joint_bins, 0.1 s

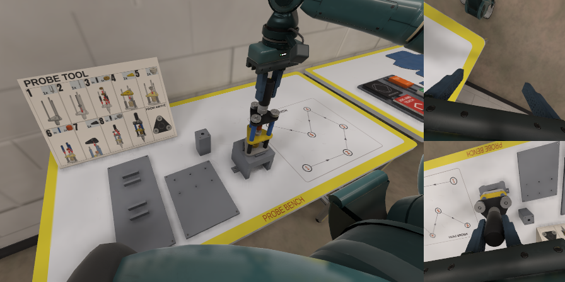R joints 112 67 -101 104 101 -97 37, 431 -344 1086, 0 0 -100, 1 100 0, 28. L joints 93 96 -99 136 -95 86 -123, 278 360 967, 0 -1 -100, -29 96 0, 110. Torso joints 428. Base. Head -26 46. Camera 102 -35 1357, 63 -30 -72, -43 -90 0

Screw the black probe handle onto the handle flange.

131 128 124 128 129 129 128 3 128 128 128 128 129 129 128 255 127 128 128 128 128 128
